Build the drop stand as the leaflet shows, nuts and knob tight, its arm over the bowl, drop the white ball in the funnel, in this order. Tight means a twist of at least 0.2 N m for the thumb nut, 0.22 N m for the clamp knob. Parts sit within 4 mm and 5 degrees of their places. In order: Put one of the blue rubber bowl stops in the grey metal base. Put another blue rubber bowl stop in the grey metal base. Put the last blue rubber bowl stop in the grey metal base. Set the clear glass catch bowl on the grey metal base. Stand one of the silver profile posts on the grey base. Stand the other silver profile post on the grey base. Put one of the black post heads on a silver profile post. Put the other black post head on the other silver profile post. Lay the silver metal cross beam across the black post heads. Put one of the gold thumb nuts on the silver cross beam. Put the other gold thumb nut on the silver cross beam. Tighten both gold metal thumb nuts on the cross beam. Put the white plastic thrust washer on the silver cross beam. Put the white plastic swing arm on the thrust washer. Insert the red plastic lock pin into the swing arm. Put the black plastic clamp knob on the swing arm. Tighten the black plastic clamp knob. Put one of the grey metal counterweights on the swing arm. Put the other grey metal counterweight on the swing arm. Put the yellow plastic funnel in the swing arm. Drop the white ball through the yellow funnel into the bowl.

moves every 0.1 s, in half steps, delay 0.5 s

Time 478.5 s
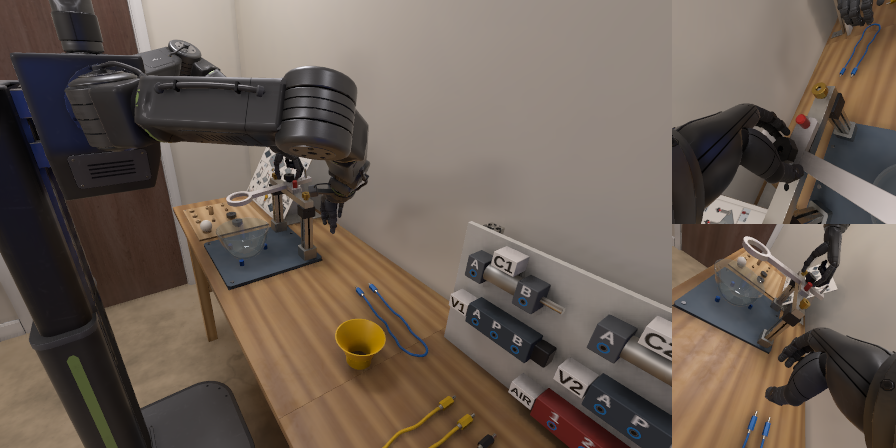C526 R497593442500600500470500596038t512514605i518565606m504564606r489566603l477567592e492514357 L462584512497600499400497502042t513488605i520433605m505433605r491466555l482467549e380500539

L498496500503364503500e633418396
L496496501503362503500e621426387
L498494502504362501500e604448392
L498494502504368501500e585468400
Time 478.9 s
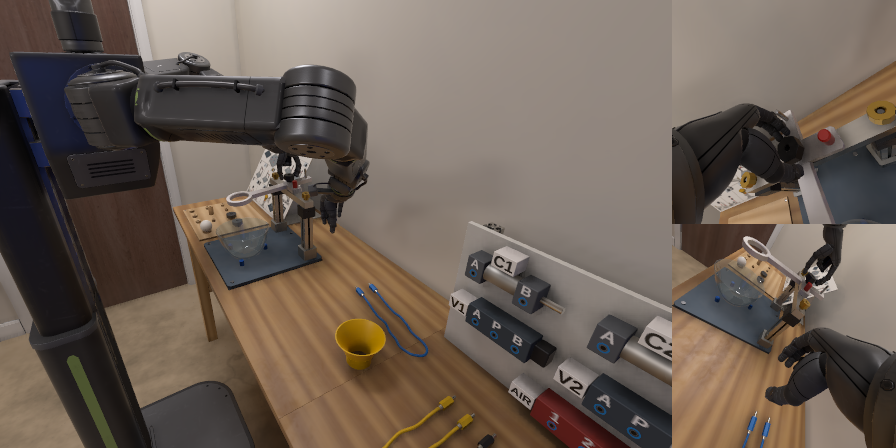C526 R496593443500600500470500596038t512514605i518565606m504564606r489566603l477567592e492514357 L462583514500600499426499433042t513488605i520433605m505433605r491466555l482467550e387508538

L500494500502402500500e559484427
L498496498500442500500
L498496498
hold
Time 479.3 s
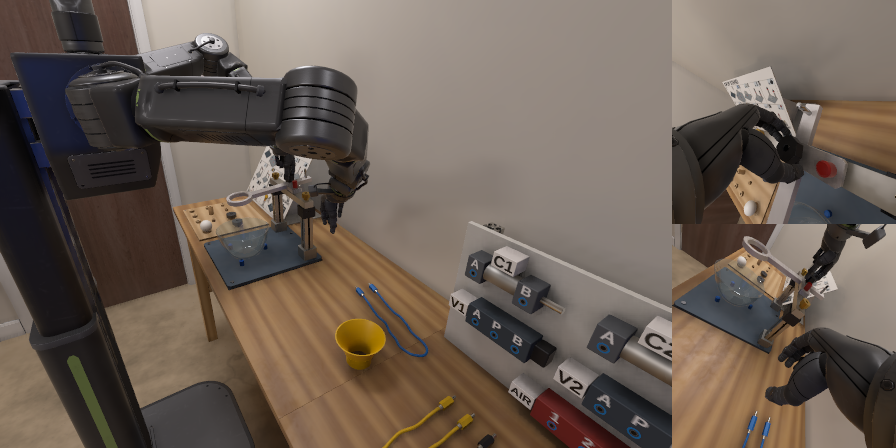C526 R497593442500600500470500596038t512514605i518565606m504564606r489566603l477567592e492514357 L462583514500600499503499400042t513488605i520433605m505433605r491466556l482467550e407497524

hold
hold
L498500500500504500500t500495500i500505500m500505500
L498502500500506500500t500489500i500511500m500510500
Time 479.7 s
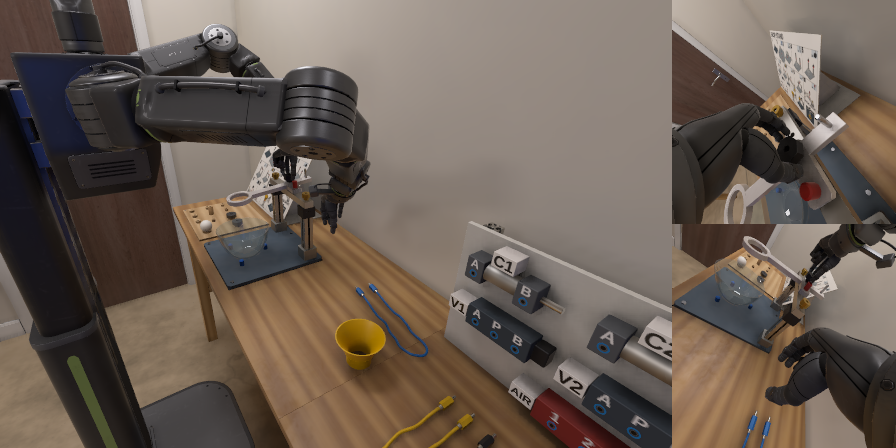C526 R497593442500600500470500596038t512514605i518565606m504564606r489566603l477567592e492514357 L463583514500600500552500415042t513488605i520433605m505433605r491466556l482467550e418492511

L496502501500510500500t500495500i500503500m500502500
L496500501500516500500t501483496i499507498m500507498r500500498l500500498
L496500501500530500500t503471489i498513496m500513495
L496500499500548500500t504464484i498518494m499517493r500500497
L496498501500582500500t503466485i498518495l501500498
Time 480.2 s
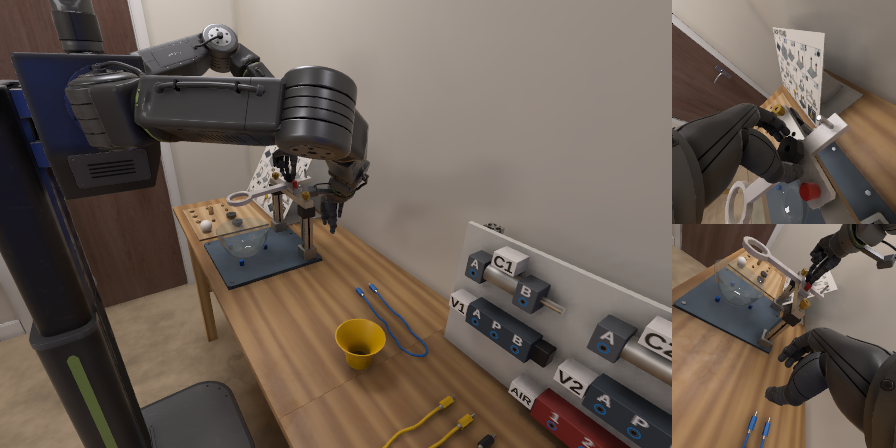C526 R497593442500600500470500596038t512514605i518565606m504564606r489566603l477567592e492514357 L463583514500600500553500415041t513487605i520434605m505435605r491466556l482467550e418492510

L497498503500612500500t503465484i498521494m500519493r500500498e455478539
L496498501500632502500r500500498l501500498e429496570
L496500501500642502500r500500498l500500498e402530601
L498500500498644500500t503466485i497519494m499517493r500500498e375562620
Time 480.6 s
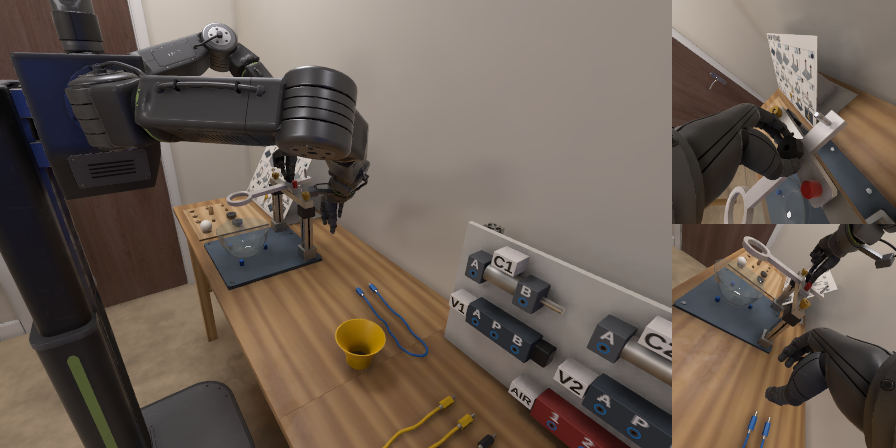C526 R497593442500600500470500596038t512514605i518565606m504564606r489566603l477567592e492514357 L462583514500600500548500412028t513480604i520439605m505439605r491466555l482467549e418492511

L498500500498646498500t503469487i497517495m499516494r500500498l500500498e357584618
L498500500498646498500t503471488i497516495m500514494r500500498e351592602
L496500501498644498500t503472489m501513495r500499498l500499498e362592576
L496500501500640498500t503473490i498515496e393568548
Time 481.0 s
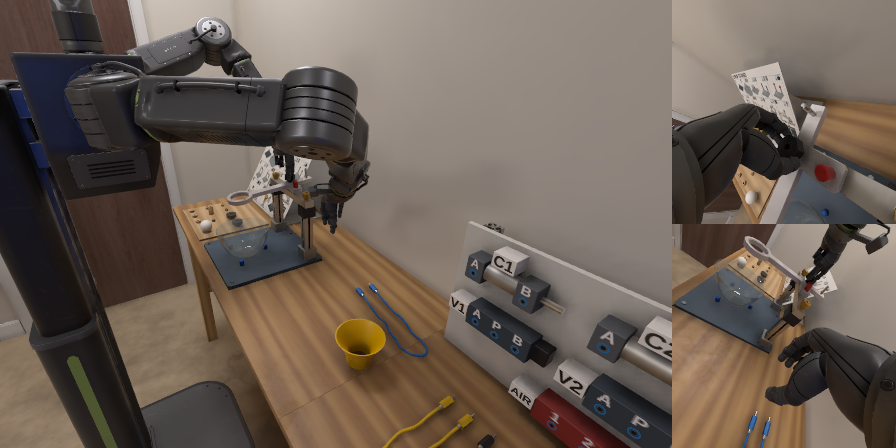C526 R497593442500600500470500596038t512514605i518565606m504564606r489566603l477567592e492514357 L463583514500600500494500400026t513479604i521440605m505441605r492466552l483467547e412488516

L496500499498634498500r500499499e429530525
L498500500498622498500r500499499l500499499e467506509
L502498500498608498500e487520505
L503500503499598496500
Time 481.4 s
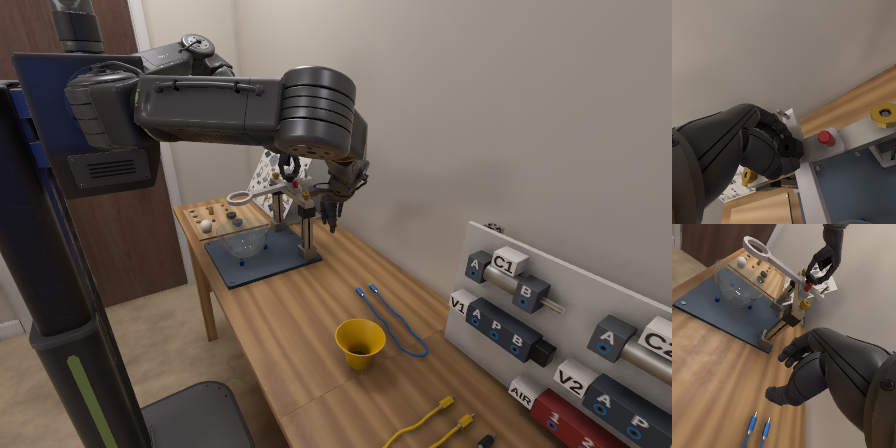C526 R496593443500600500470500596038t512514605i518565606m504564606r489566603l477567592e492514357 L462583514499600500423499436026t512479604i520440605m504441605r492466549l482467544e391498534

L503500503498604498500
L500498500496620499500
L498498498496634499500
L497498497494644499500e583556475
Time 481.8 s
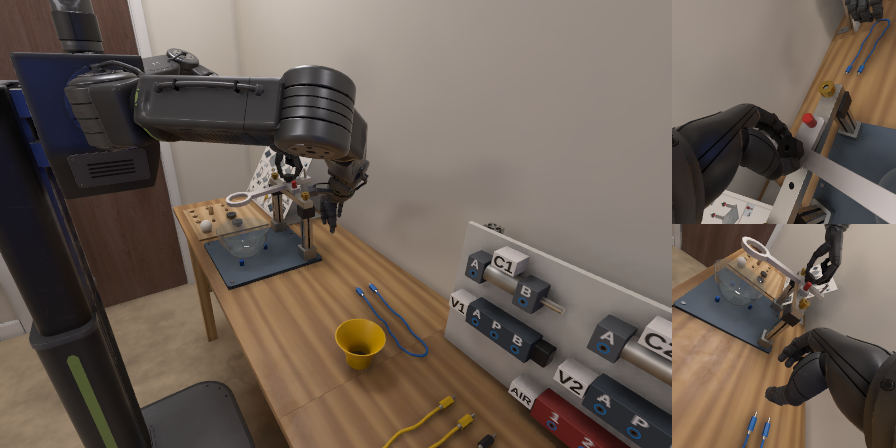C526 R496593443500600500470500596038t512514605i518565606m504564606r489566603l477567592e492514357 L462583514498600501400498507027t512480604i520440605m505441605r492465548l482466543e377506541

L497498497494636499500
L497498495496622501500e603512459
L497498495498608502500e604480453
L497498497500582502500e591462457
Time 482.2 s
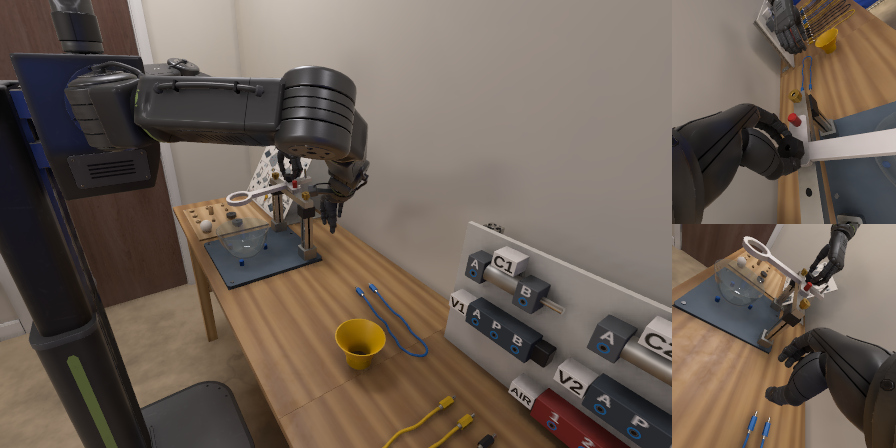C526 R496593443500600500470500596038t512514605i518565606m504564606r489566603l477567592e492514357 L462583515499600503421497561027t513480604i520440605m505441605r492465547l482465543e377514541

L498498500500550500500
hold
Lt501474490m500512496r500499499
hold
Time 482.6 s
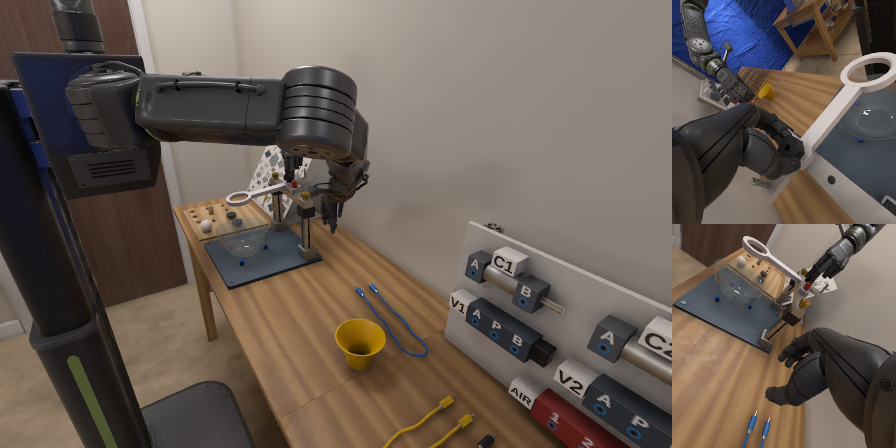C526 R497593443500600500470500596038t512514605i518565606m504564606r489566603l477567592e492514357 L462583514500600501478499597027t513479604i520440605m505441605r492465547l482465543e390521537

hold
hold
L496498499502498500500t502475491i498514496
L496498499500488500500t501487497i499507499m500506499
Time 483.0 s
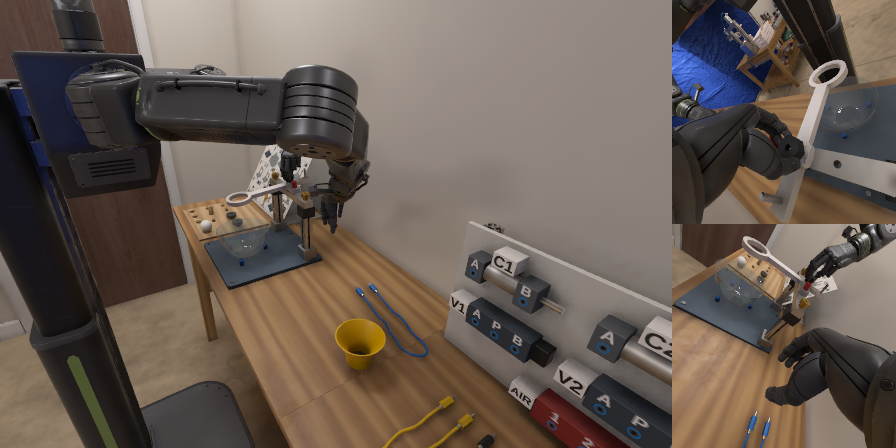C526 R497593442500600500470500596038t512514605i518565606m504564606r489566603l477567592e492514357 L463583514500600500521500598026t513479604i520440605m505441605r492465547l482465543e400516532

L496496499500472500500t500501500i500499500m500500501
Re501502506 L498498500500436500500m500499500e456488523
L498498500500398500500t501501500i500498500m500499500
L496500499500370500500t501501500i500498500m500498499
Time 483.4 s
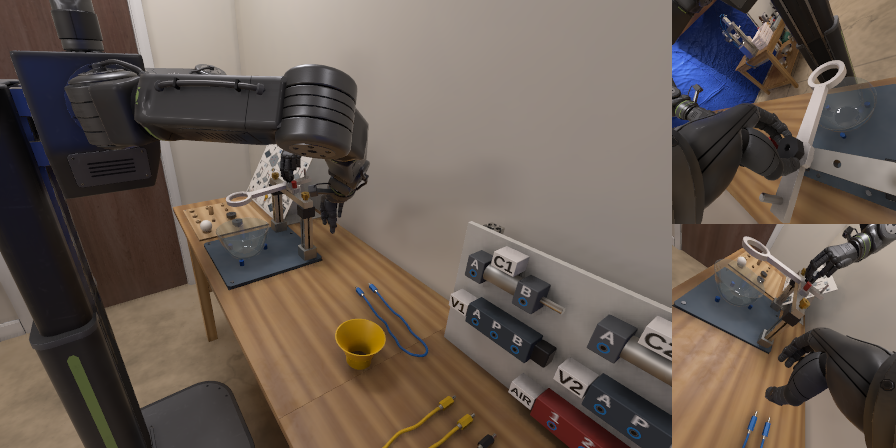C526 R496593443500600500470500596038t512514605i518565606m504564606r489566603l477567592e492514357 L463583514500600500522500598026t512479604i520440605m505441605r492464547l482465542e400516532

L496498499498358498500t501503500i500497500m500497500
L496498499498356498500t502508500i499493500m500493500r500501501l500501501
L498496498499360496500t501506500i500495500m500493500r500502505l500502504
L499496496499384496500t500503500i500499500m500496500r500501504l500501503
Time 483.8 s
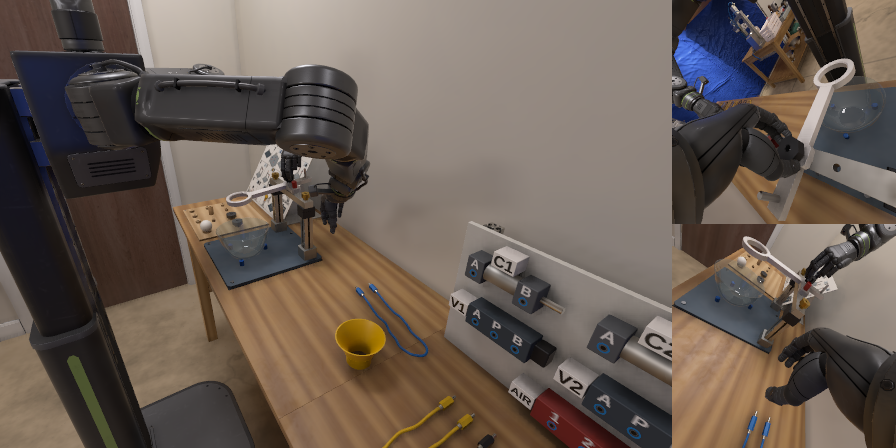C526 R497593443500600500470500596038t512514605i518565606m504564606r489566603l477567592e492514357 L463583514500600500508500600030t511482604i520439605m505440606r492464547l482465542e397515534

L497494495497412495500m500501500r500501506l501501505e526394467
L495494497498436498500m500502500e524430473
L495496497498446500500r500501504l501500503e508476490
L497498497498450500500
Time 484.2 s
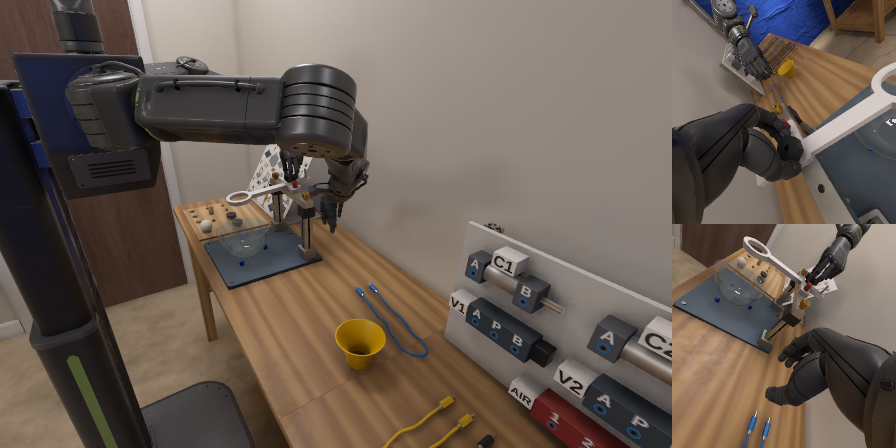C526 R496593443500600500470500596038t512514605i518565606m504564606r489566603l477567592e492514357 L462584515499600502438498579038t512485604i520434605m505436605r492464547l482465543e383510539

L498498498498436500500l500500501
L498498500500408498500e483568523
L500496502503378497500
L502496502503360495500e548548494
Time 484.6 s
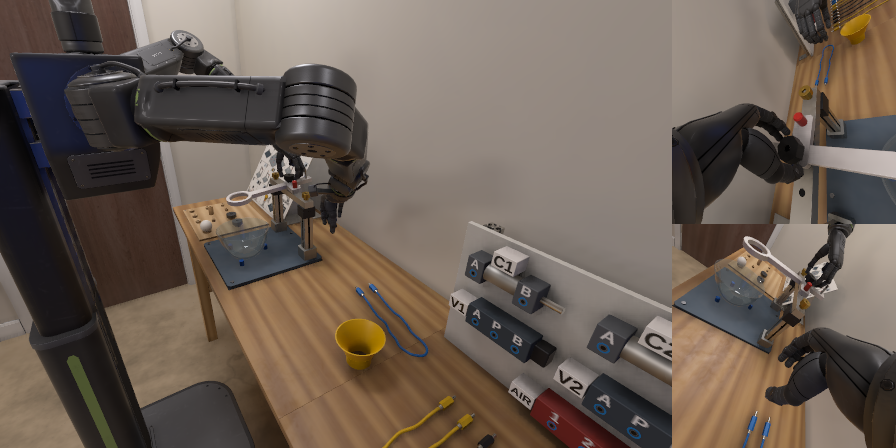C526 R497593442500600500470500596038t512514605i518565606m504564606r489566603l477567592e492514357 L462583514499600501405499532043t512488604i520433605m505433605r492466553l482467548e384493536

L504496501503354495500
L503498497503354497500e605506460
L499500496502356500500e625470433
L497500497502356502500e635440407
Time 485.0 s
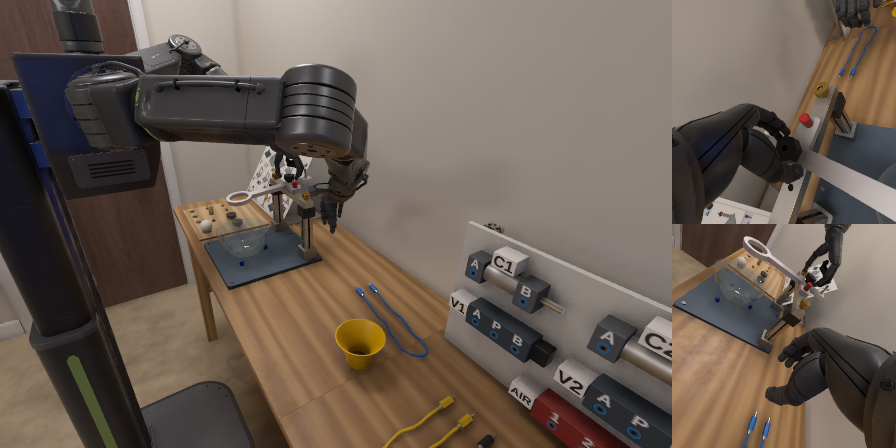C526 R496593443500600500470500596038t512514605i518565606m504564606r489566603l477567592e492514357 L462584514498600499400498499043t512488604i520433605m505433605r492467555l482467549e381499538

L497496497504376501500e615438406
L498494498504418501500
hold
L496496501502486502500
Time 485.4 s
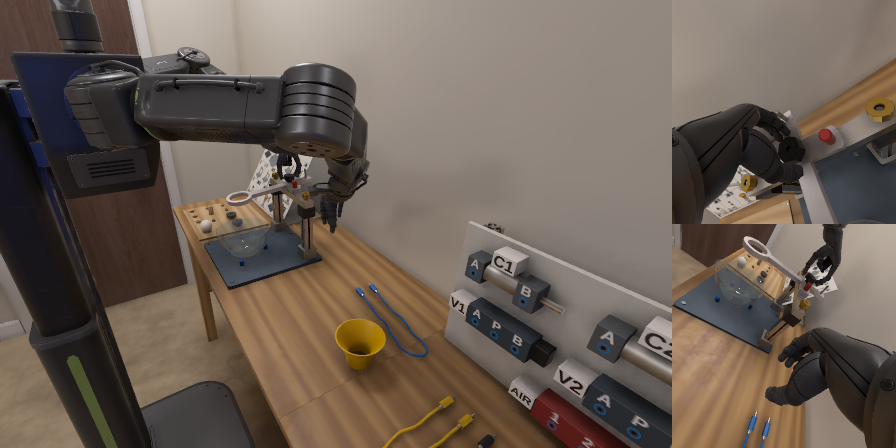C526 R496593443500600500470500596038t512514605i518565606m504564606r489566603l477567592e492513357 L462583514500600499431499428043t512488604i520433605m505433605r492467555l482467550e390505536

hold
hold
L498500500500502500500t500498500i500503500m500502500e506492493
L498502500500504500500t500492500i500508500m500508500e506488491
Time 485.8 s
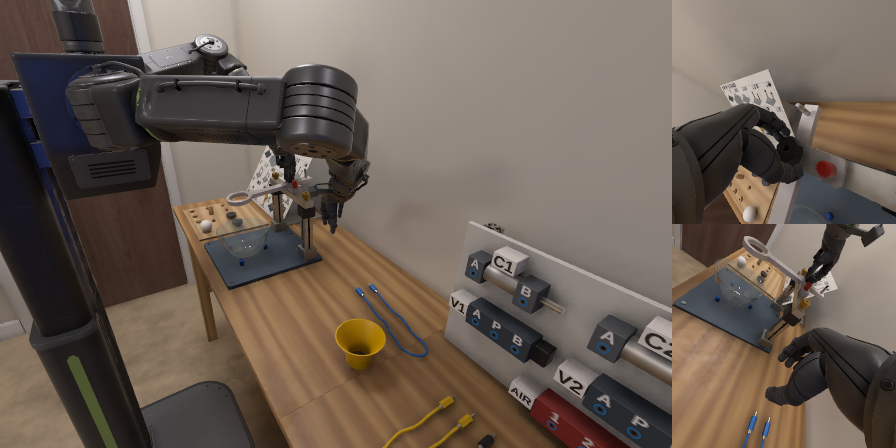C526 R497593442500600500470500596038t512514605i518565606m504564606r489566603l477567592e492514357 L463583514501600500494500400043t512488604i520433605m505433605r492467555l482467550e408497524

L498500500500510500500t500497500i500503500m500503500e501486494
L496500501500516500500t501489498i499505499m500505498r500500499e496490499
L496498501500530500500t502475493i498512497m500511496r500500498l500500498
L496498501500548500500t504464485i498519494m500518493r500500497
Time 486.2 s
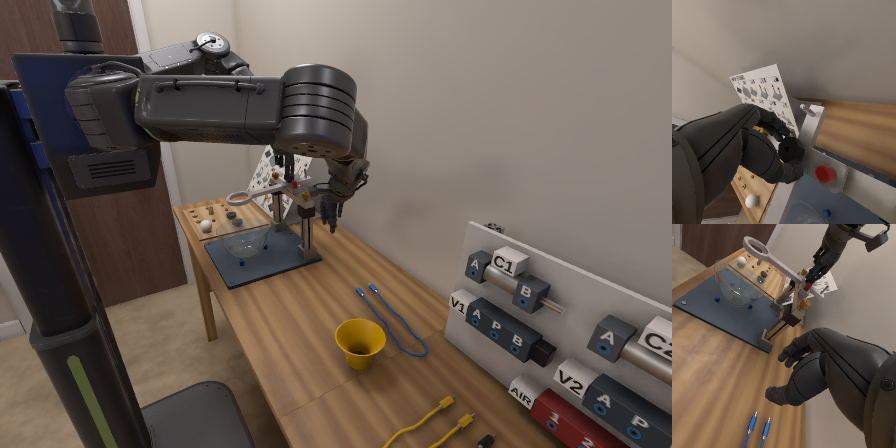C526 R496593443500600500470500596038t512514605i518565606m504564606r489566603l477567592e492514357 L462583514500600500500500400043t512488604i520433605m505433605r492467555l482467550e409496522

L496498501500580500500t504464484i498519494l501500498
L496500499498608500500t504464484i498520494m499518494r500500498l501499498e421514561
L496498499498628500500m499518493r500500498e387548586
L496498499498636500500r500500498l500500498e365580593
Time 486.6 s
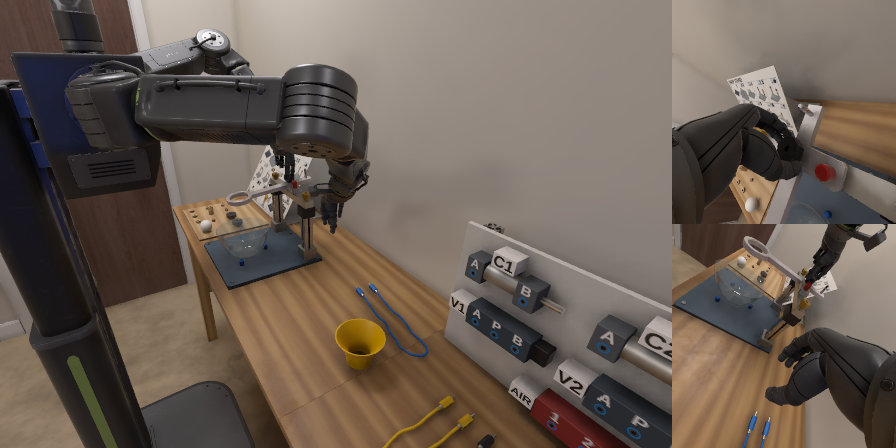C526 R497593442500600500470500596038t512514605i518565606m504564606r489566603l477567592e492513357 L462583514500600500496500400032t513483604i520439605m505438605r492467555l482467550e409494521

L496498501498638498500t503465484m500517493r500500498l500500498e362590580
L498500502500636498500t503467486i498518495m500516494r500500498e379576557
L498500502500628498500t503469487i498517495m500515494r500500498l500500498e415542533
L498500500498618498500t503470488i498516495m500514495r499499498l500499498
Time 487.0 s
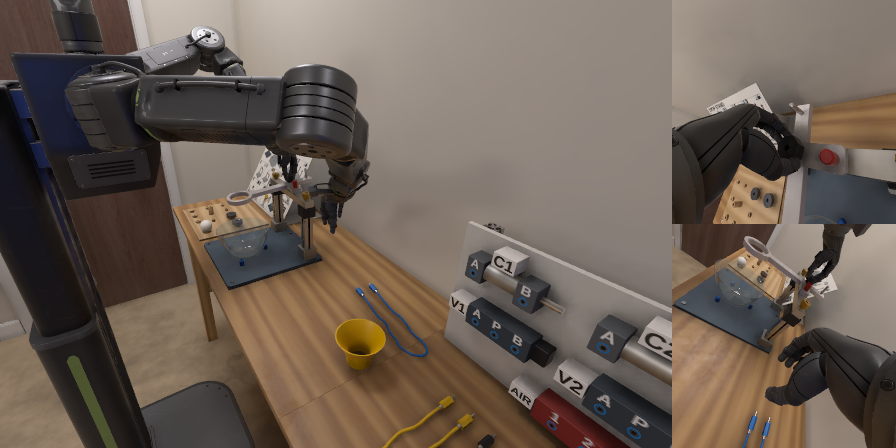C526 R497593442500600500470500596038t512514605i518565606m504564606r489566603l477567592e492514357 L462583514499600500459500409027t513479604i520440605m505441604r492467552l483467547e403493526

L498500500498606498500t503471489m500513495e487488501
L500498502498598498500t503472490i498515496e493510503
L502498502498592498500r500499499e490558508
L500500500498594498500m500513496
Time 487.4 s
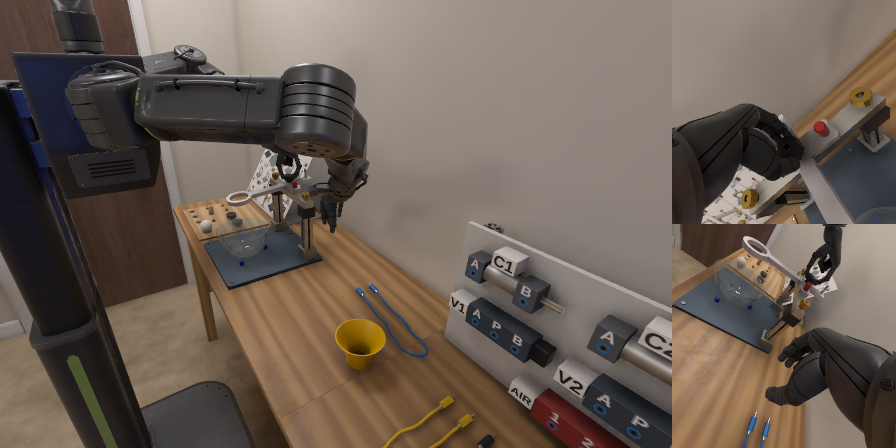C526 R496593443500600500470500596038t512514605i518565606m504564606r489566603l477567592e492514357 L462583514498600500407498462026t513480604i520441605m505441604r492467550l482466545e382505539

L498500500498608500500
L497500497496624499500
L497500497496634499500t502474490i498515496m500512496r500499500
L498500498496636501500e593538467
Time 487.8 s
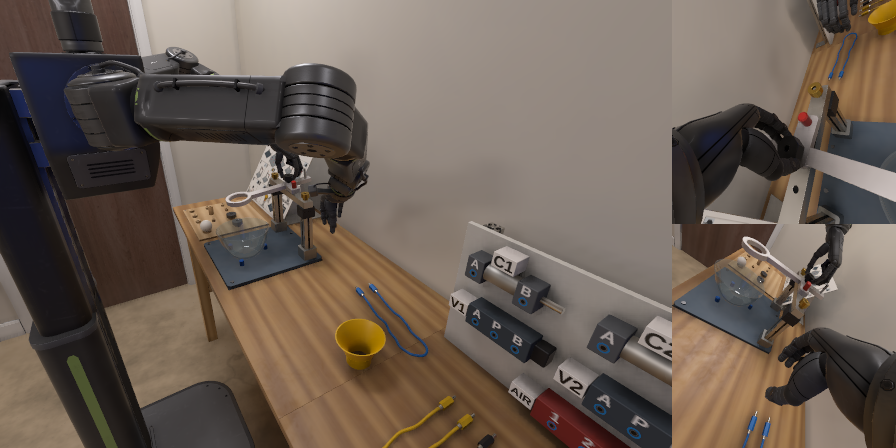C526 R496593443500600500470500596038t512514605i518565606m504564606r489566603l477567592e492514357 L462583514498600501403498524027t512480604i520441605m505441604r491466548l482465543e377505541

L498500498496624501500t501475491e601520461
L497500497498614502500t501474491e608484454
L497500497498590502500t501474490m500513495e594460455
L496500499500558500500t502474490
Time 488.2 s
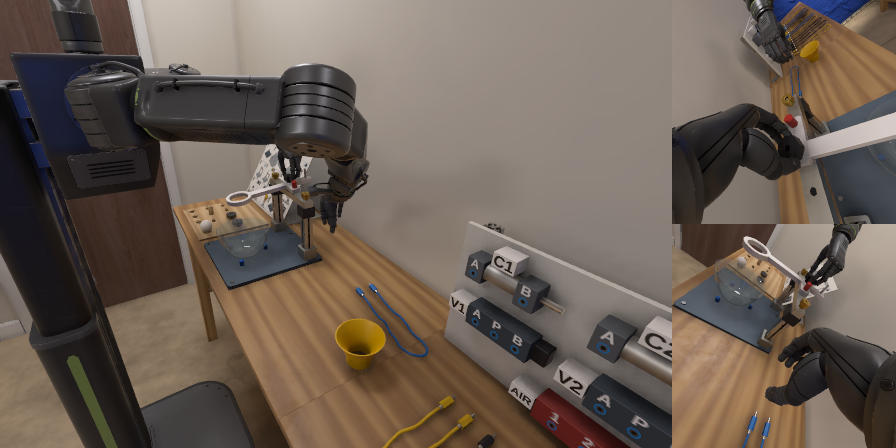C526 R496593443500600500470500596038t512514605i518565606m504564606r489566603l477567592e492514357 L462583514499600502432498573027t513479604i520440605m505441605r492465547l482465543e378517541

hold
hold
Lt503472489i498516495m500514495
hold
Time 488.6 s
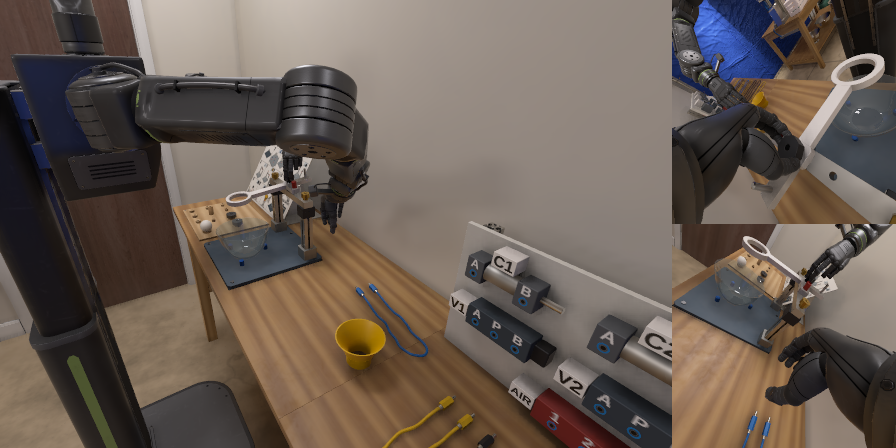C526 R497593443500600500470500596038t512514605i518565606m504564606r489566603l477567592e492514357 L462583514500600500497500600026t513479604i520440605m505441605r492464547l482465543e393521536

Lt502477492i498513496m500511496
L498500500500490500500t501491498i499505499m500504499
Re501504504 L498500500500474500500t500501500i500499500m500499500e488494508
L496498499500438500500t500501500i500499500
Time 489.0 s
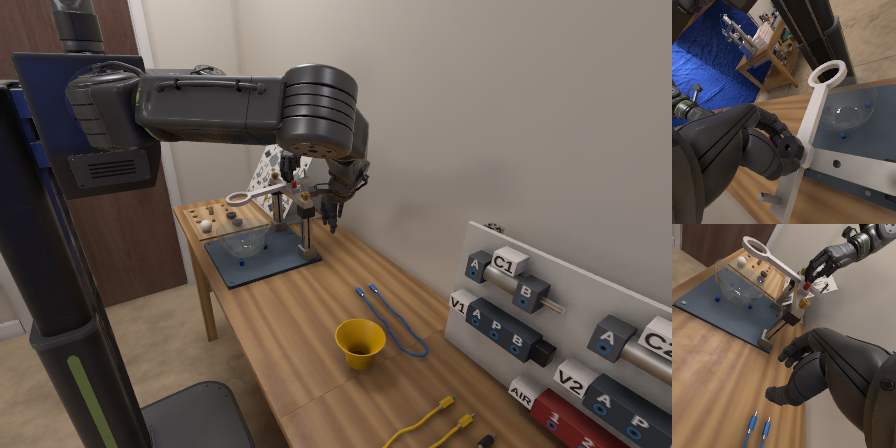C526 R497593442500600500470500596038t512514605i518565606m504564606r489566603l477567592e492513357 L462583514500600500522500598026t512479604i520440605m505441605r492464547l482465543e400516532

L496498501500400500500t501501500i500498500m500498500e427476535
L496498501500372500500t501501500i500497500m500498500
L496498499500360498500t501505500i500495500m500495500r500500501l500500501e404474536
L496496499498360498500t501507500i500494500m500493500l500500502
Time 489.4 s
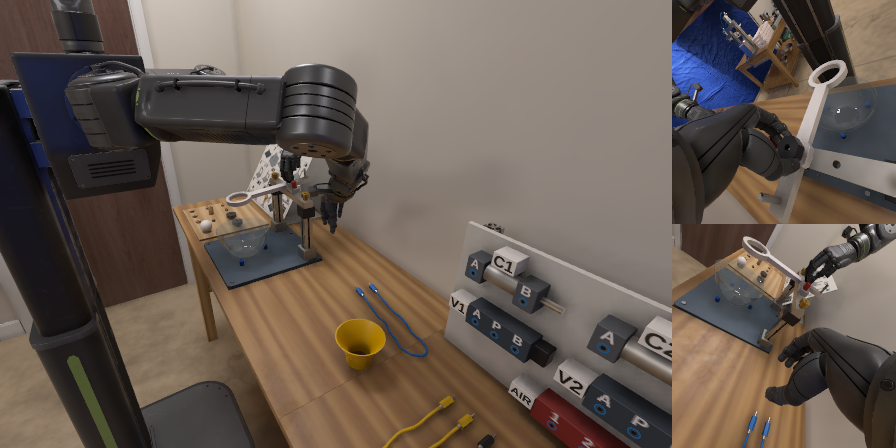C526 R497593442500600500470500596038t512514605i518565606m504564606r489566603l477567592e492513357 L462583514500600500519500598028t512480604i520440605m505440605r492464547l482465543e400516532

L498496498499364496500t501505500i500496500m500493500r500502505l500501502e444440510
L501494496497384495500i500499500m500497500r500501503l500502505
L502494492497410495500i500501500m500502500l500501503
L499494494497432495500r500500502l500500503e534410466
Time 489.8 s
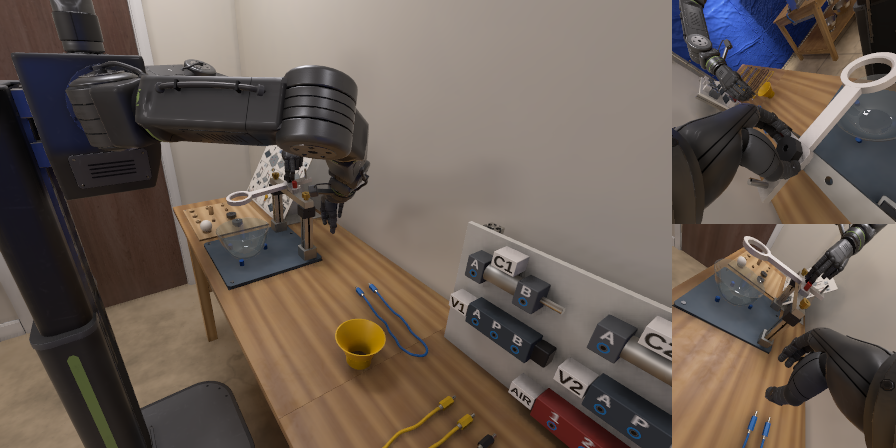C526 R497593443500600500470500596038t512514605i518565606m504564606r489566603l477567592e492514357 L462584514499600501476498597033t512483604i520437605m505438605r492464547l482465543e391513537

L497496495498444498500i500501500e524444477
L495496497498448500500l501501502
L497498497500442500500r500500502l500500501
L498498500500416500500l500500501e478562524
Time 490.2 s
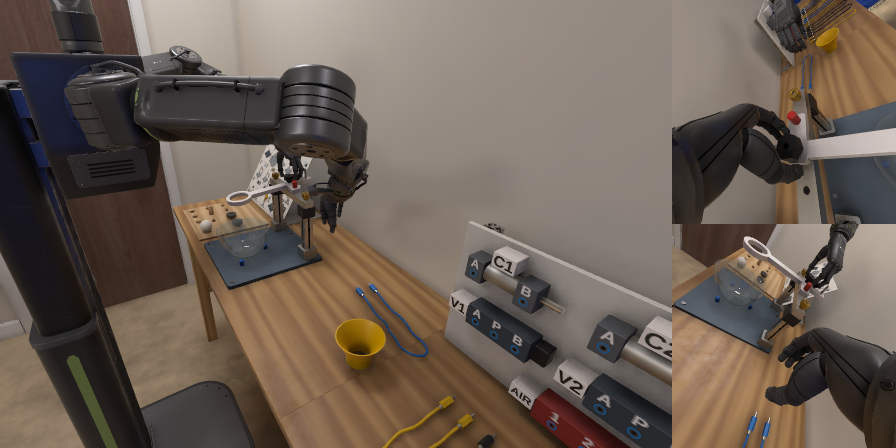C526 R496593443500600500470500596038t512514605i518565606m504564606r489566603l477567592e492514357 L462584515499600501412498548044t513488604i520432605m505431605r492466551l482467547e380504540

L500498502502386498500r500500502l500500501
L502496502503364497500e537550500
L502494500503354495500
L502496498503354497500e598514464
